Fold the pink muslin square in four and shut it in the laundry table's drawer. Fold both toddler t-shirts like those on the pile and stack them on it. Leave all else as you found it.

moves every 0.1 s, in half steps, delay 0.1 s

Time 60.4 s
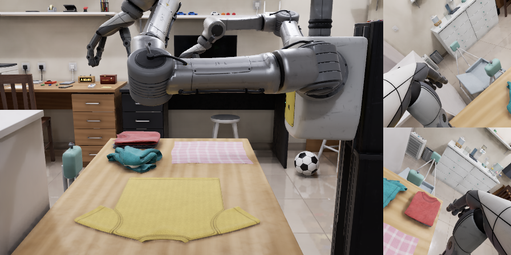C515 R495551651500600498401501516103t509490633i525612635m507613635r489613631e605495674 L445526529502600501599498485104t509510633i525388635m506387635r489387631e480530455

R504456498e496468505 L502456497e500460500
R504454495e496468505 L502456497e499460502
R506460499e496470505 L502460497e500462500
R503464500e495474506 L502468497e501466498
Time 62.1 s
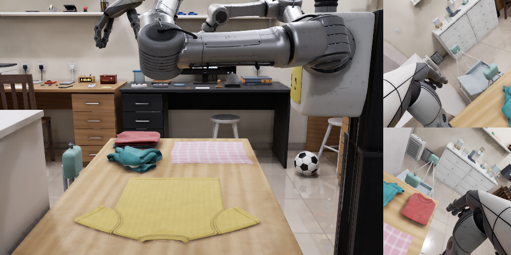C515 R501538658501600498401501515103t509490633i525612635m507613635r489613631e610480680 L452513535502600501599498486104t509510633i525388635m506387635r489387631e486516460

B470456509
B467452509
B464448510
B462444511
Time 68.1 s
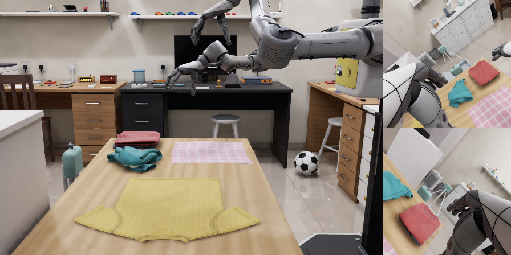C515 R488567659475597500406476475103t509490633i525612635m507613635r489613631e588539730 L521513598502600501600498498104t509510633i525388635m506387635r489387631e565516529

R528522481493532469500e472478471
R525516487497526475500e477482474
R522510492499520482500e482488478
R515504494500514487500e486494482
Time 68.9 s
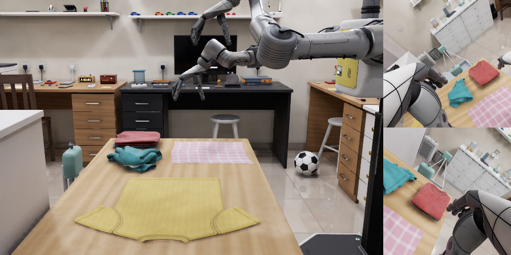C515 R495574656500600498400501503103t509490633i525612635m507613635r489613631e582534723 L521513598502600501600498498104t509510633i525388635m506387635r489387631e565516529

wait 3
R504496498
hold
hold
R503498500 L501500498
Rt500503501i500496501m500496500r500496500 L497516498t500499500i500501500r500502500e505500484
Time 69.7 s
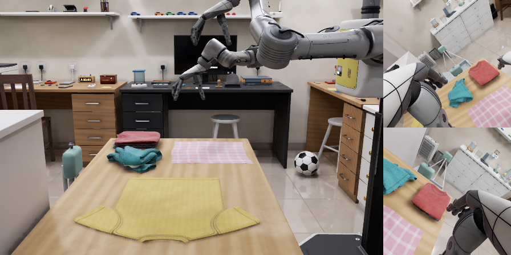C515 R496574656500600498400500502103t509490633i525612635m507613635r489613631e582533723 L521513598502600501600498498104t509510633i525388635m506387635r489387631e565516529

Rt500508502m500497500r500494500 L490536497t500491502i500505501m500503500r500505500e508500473
Rt500501500i500499500m500499500r500499500 L488550493t500498500i500501500m500501500r500501500e511492463
Rt500502500i500499500m500498500r500498500 L486558489t500497500i500503500m500504500r500503500e514488455
Rt500502499i500496500m500495500r500496500 L485564486t500499499i500504500m500505500r500504500e516488454
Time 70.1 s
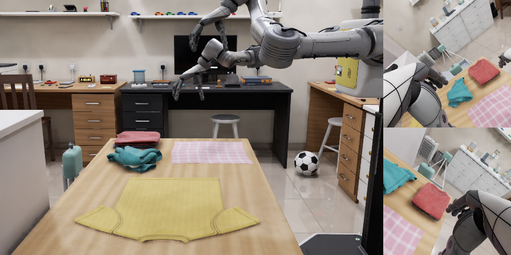C515 R496574656500600498400501502098t509495635i525609636m506610635r489609631e582534723 L519520597502600501600498498098t510505634i525391636m506389635r489390631e566515524

Rt501505500i500494500m500493500r500493500 L483570486t501496500i500505500r500505500e514510465
R501500498i500497500 L480574487t501496500i500504500m500505500r500505500e510534480
R498506499t501504500i500497500m500495500r500495500 L477582490t500489501i500506501r500505500e509544485
R498516499t501504500i500496500m500495500r500495500 L479590491t501474500i499514501m500508500e510552487
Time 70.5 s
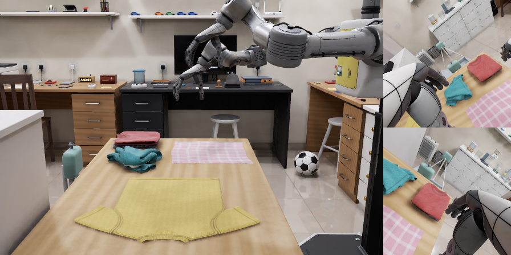C515 R496574656500600498400500502089t510498634i525604636m506604635r489603631e582533723 L515535595502600501600498498090t510502634i525396635m506394635r489395631e569516517

R498524496t501504500i500497500m500495500r500495500 L477592490t500499500i500502500m500502500
R496528495t501504500i500497500m500495500r500495500 L477592487t499504499i500500499m500504500r500503500
R496536492t501504500i500497500m500495500r500495500 L478594483502498501500t499506499i500497499m500502500r500503500
R493540492t501504500m500495500 L478592483t500499500i500501500m500503500r500503500
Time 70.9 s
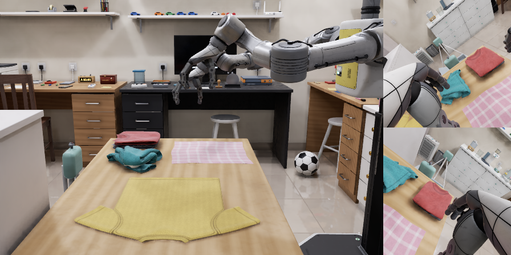C515 R494579655501600498400501502079t511503634i525600636m506598635r489597631e582536722 L509555593502600501600498498076t511493634i524402636m506399635r489399631e571527514

R493546492t501504500i500497500m500495500r500496500 L478592486t500500499
R492550494t501504500i500497500 L477590487t500499500i500504500m500504500r500504500e513544500
R491552493t501504500i500497500m500496500r500496500 L475588486t500496500i500501500m500501500r500506500
R491552495t501504500i500497500 L477588487t501480499i500510500m500506500
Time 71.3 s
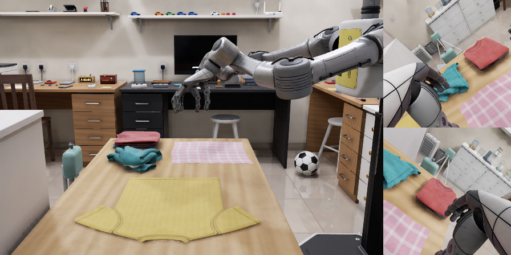C515 R493589653501600498400501502069t512508634i525596636m506592635r489592631e581542719 L504574590502600501600498498074t511493634i524404636m506403635r489402631e574538514

R492552494t501504500i500497500m500496500r500496500 L480588490t500498500i500501500m500502500r500501500
R492550494t501504500i500497500 L480582490t500499500i500503500m500505500r500503500
R492550491t501504500i500497500m500497500r500497500 L479576488t499504500i500503499m500505500r500505500
R491546493i500496500m500498500r500498500 L480568490t500499500i500504500e506530515
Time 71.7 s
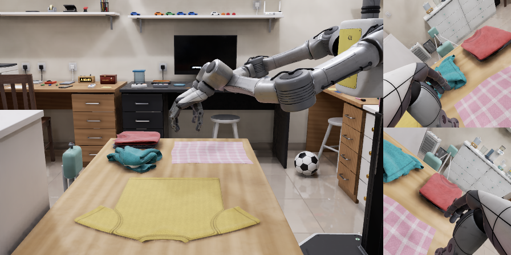C515 R490600652501600498400501502061t512513634i525592636m506588635r489588631e582548715 L499593587502600501600498498062t513486634i524408636m506407635r489407631e577547515

R492544494t501504500i500496500m500496500r500496500 L484562488t501497500i500504500m500505500r500505500e505524514
R495538496i500496500 L486554489t501497500i500505500m500505500r500505500e505522514
R496532495t501504500i500496500m500496500r500496500 L487548490t500490499i500506499m500503499r500505500
R498526496i500495500 L491540493t502476496i500514498m500507499r500504500
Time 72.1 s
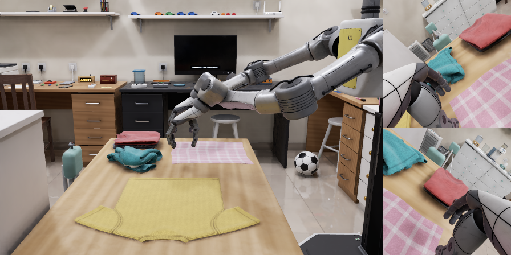C515 R488610651501600498400501502052t513517634i525588636m506584635r489584631e582553711 L495607585502600501600498498053t513483634i524414636m506414635r489414631e578553517

R498520499i500495500 L494530495t500500501i501501500m500502500r500502500
R501510498t500508499i500495499m500497499 L497516498t499500500i500501500r500502500
Rt501516498i500492499m500495499 Lt498511502i500496501m500500501r500501500
Rt500499500i500499500m501500500
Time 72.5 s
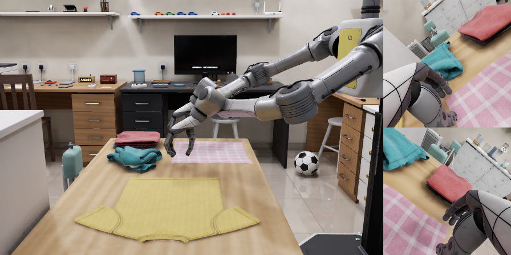C515 R487615650501600498400501502044t514521634i524582636m506581635r489582631e582555709 L493614583502600502600498498040t514475634i525420635m506418635r489418631e579556519

Rt499494501m500502501
hold
hold
hold
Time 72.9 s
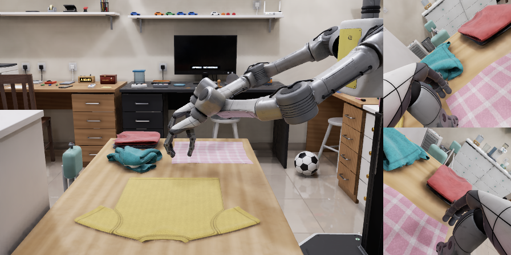C515 R487615650500600498400500502043t514521634i525580636m506581635r489582631e582555709 L493614583502600502600498499044t514479634i525419635m506418636r489418631e579556519

L504496501
hold
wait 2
R500502500 L502502501
R503508500 L502506501
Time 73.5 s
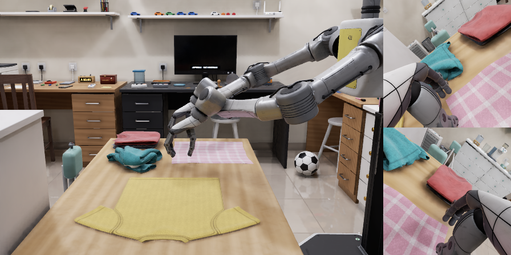C515 R487615650500600498400500502044t514521634i525581636m506581636r489582631e582555709 L493614583502600502600498499044t514479634i525419635m506419636r489418631e579556519

R503512500 L502512501
R503514500e498502493 L501514498
R503516500 L501514498
R503514500 L502514501
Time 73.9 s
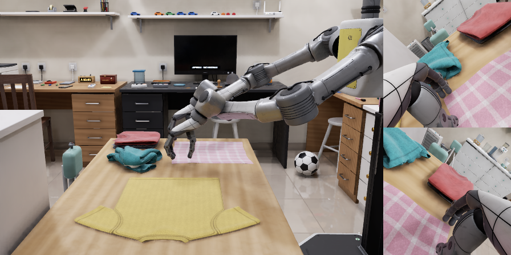C515 R487617650501600498400501502044t514521634i525581636m506581636r489582631e582556708 L493617584502600501600498499044t514479634i525419635m506419636r489418631e580557520

R503512500 L503510502
R502508501 L504508501
hold
hold
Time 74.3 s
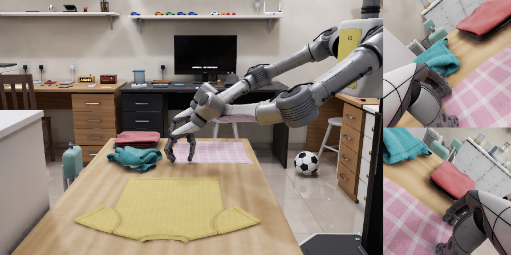C515 R487620650500600498400500502044t514521634i524580635m506581635r489582631e583557707 L493620584502600502600498498044t514479634i525419635m506419636r489418631e580559520

hold
R503502500500500503500i501501500 L502500501500498503500
R506504499499500504500t500502500i500498500m500498500r500498500 L502500501501498506500t500498500i500501500m500502500r500502500
Rt500506500i500497500r500495500 L504500501499500504500t501495499i500502500r500505500
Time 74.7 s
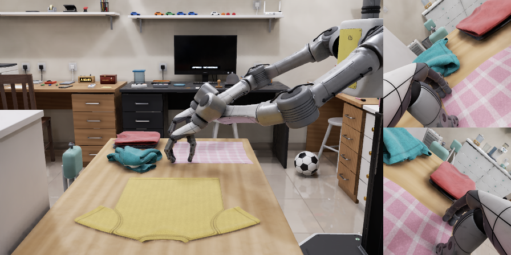C515 R487620650499600498400499502044t514521634i525581635m506581635r489582631e583557708 L493620584500600502600500499044t514479634i525419635m506419636r489418631e581559520

R507504501t501515498i499491499m500496499r500493500 L506502499t501485497i500507499m500504499r500506500
R507504501t503530491i499484496m500492497r500494500 L506502499t503471492i499515497m500508498
R507504501t505542483i498476493m500486496r500495500 L506500499t503470490i499516496m500509497r500503500
R507500501t503533485i498480493m500487497r500495500 L508498499t503466484i498521493m500513496r500504500
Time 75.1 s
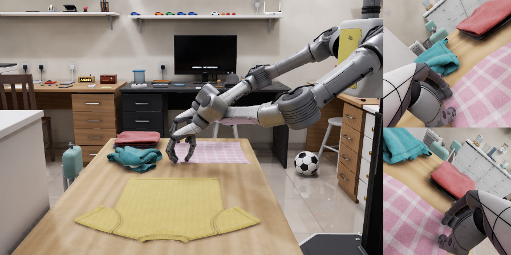C515 R488621650499600498400499502012t518542630i524567633m506574633r489575631e584558708 L494620584499600501600501499015t517459630i524430633m506425634r489424631e581560520

R508498499t501518492i499487496m500490498r500494500 L510498500t502477489i499516495m500511497r500506500
R510498500t500513495m500494500r500494500 L508498499t500483492
Rt499511496i499486496r500494500 L507498498t500483492i498517494m500505499r500505500
R507498501t499509497m500497500r500494500 L508496499t500485493m500505500r500505500
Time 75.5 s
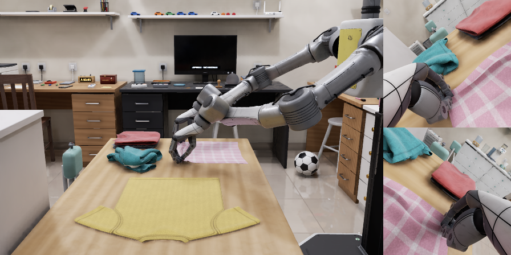C515 R490621650498600498400498502000t520554627i524565634m506563632r489568631e585559709 L495620584499600501600501499000t520445626i525434633m506436631r489430631e582561519

R507498501t499508497i498486496m500496500r500495500 L507498501t500484492i497519493m500506499r500505500
R507500501t499508497r500496500 L507498501t500484492i498520493m500506499r500505500
R507500501t500512494i498484494m500495498r500497500 L508498499t501482490i498522492m500507498
R508502499t501518491i498480492m500493497r500497500 L508500499t502479488i497524490m499508498r500503500
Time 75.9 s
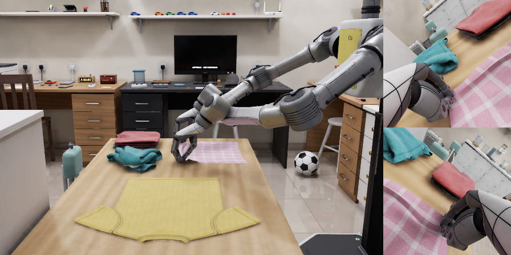C515 R491620650498600498400498502000t520553628i524564635m506561633r489562631e585559710 L496620584499600501600501499000t520445627i525434634m507439632r489436631e582561518

R508502499t502521489i497478491m500492497 L506500499t502478487i496524490m499508497r500503500
R508502499t502524486i497476489m499491496 L506500499t502478487m499508497
R507502501t502525485i497475489m499490496r500499500 L507502498t502479487i501526489r500502500
Rt503526484i500474488r500499500 Lt502479487m500503499r500502500
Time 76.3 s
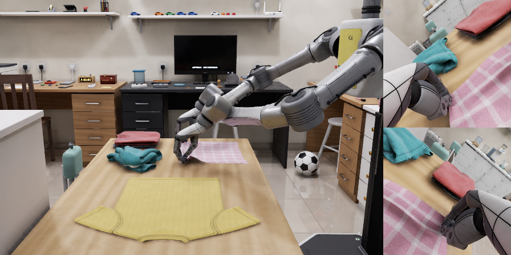C515 R492620650498600498400498502000t519553629i520564635m506560633r489559631e586559711 L497620584499600501600501499000t521441626i519436634m505446630r489440631e583561518

Rt503526484r500498500 Lt501480487
Rt502525484i496473487m500490495 Lt501480487i500526488r500502500
Rt502524485i494474488m500490495r500498500 Lt501480487i499527488m500501500
Rt502524485 Lt501480487
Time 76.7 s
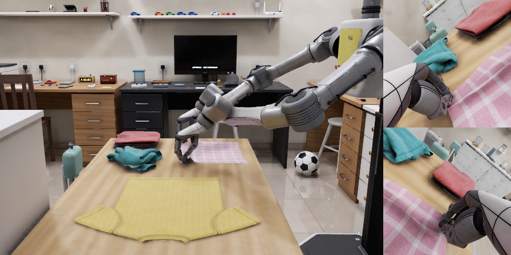C515 R492620650498600498400498502000t520556628i527562635m506559634r489557631e586559711 L498620583499600501600501499000t521440626i523435635m505448630r489442631e583561517

Rt502524485m500489495 Lt502479487m500501500
Rt502524485i495473487r500499500 Lt502479487m500502500r500501500
Rt502524485 Lt496518508i499502500m501492505
Rt502525484m499489495r500499500 Lt497515508i499505500m501495505r500505500
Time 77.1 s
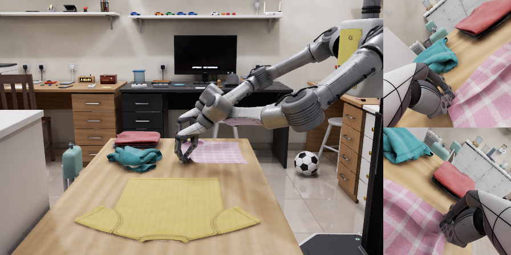C515 R492620650498600498400498502000t520557628i525563636m507558634r489556631e586559711 L498620583499600501600501499000t521440627i526436635m505449630r489443631e583561517

Rt503525484r500499500 Lt497512507i499506500m501497504
Rt502525484i494473487 Li499506500m500502502r500505500
Rt502524485r500499500 Lt500499501i499506499m500504500
Rt502524485 Lt500497500i499507499m500505500
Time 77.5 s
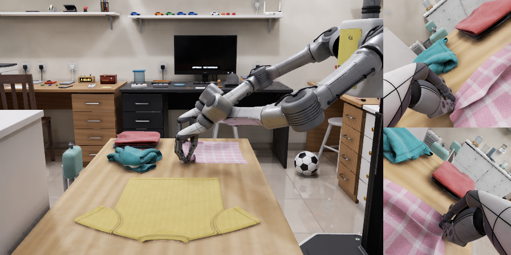C515 R492620650498600498400498502000t520559627i527562636m506552631r489555631e586559711 L497620583499600501600501499000t518453634i525441636m506445636r489448632e583561517

Rt502524485m499495498r500499500 Li500507499
Rt502524484 Li500506499
Rt502524484i493472487r500499500 Lt502484494i498510496m500505497
Rt502524484 Lt504467484i495519491m499510494
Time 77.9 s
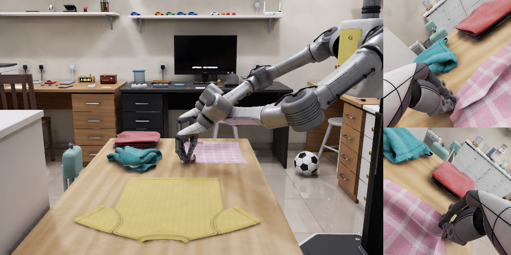C515 R492620650498600498400498502000t521559628i527562636m505548630r489554631e586559711 L497620583499600501600501499000t518453635i526444636m507447636r489449631e583561517

Rt502525484 L503502500t507454472i492526486m498515491
R503496500t502525484i494470486r500499500 L503492500t506455473e496492499
R504486501t503525484 L504482501t506456473i495528485e494486495
R506474499t503525483i494469485m500499499 L506472502t505460475m499506496
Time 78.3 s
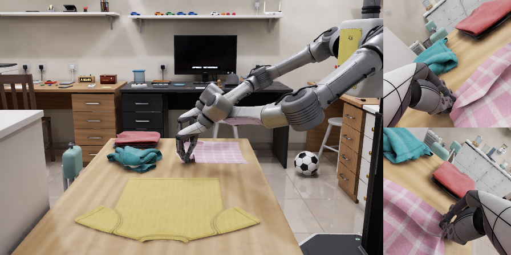C515 R492620650498600498400498502000t521559628i526563637m505547629r489553632e586559711 L498619583499600501600501499000t519446633i527442637m506458630r489449631e583561517

R510462500t503525483 L510464500t505462475i491529485
R517456501500500503500t503525483m500499500 L516460499500500503500t505462475
R523456500501500506500t503525483r499499500 L523460500501500506500t505462475
R531458499501500508500t503525483e507488523 L533460500501500508500t505462475
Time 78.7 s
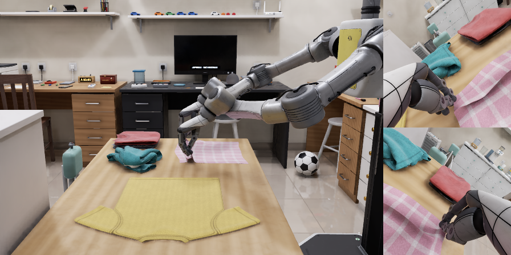C515 R495612650497600498400497502000t521559628i526563637m505546629r489553631e586557714 L500612583497600501600503499000t519445633i527441637m505459630r489449631e583558514

R540460498501500511500t503525483i493469485 L541458499500500510500t498508502i497504499m501487506r500496500
R545460497500500513500t503525483r500503500 L547460498500500510500
R545462497499500512500t503526482 L547462498500500513500
R538470500500500510500t503526483 L538468500501500511500
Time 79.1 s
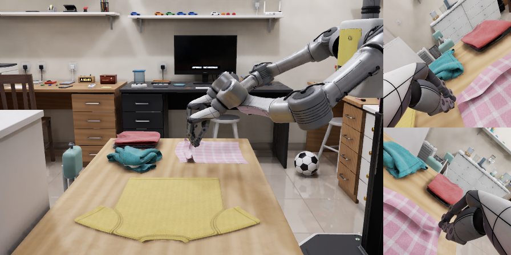C515 R503603650488599498401488503000t521559628i528562637m505546629r488553631e589556720 L508604583489599502599511499000t518451634i526441637m506452632r489445631e586558508

R531476499501500508500t503526483 L528476499499500507500e507496488
R518488499t503525483 L516486499499500504500e501492493
Rt503525482m500499499 Le497496500
Rt503525482 L502498501
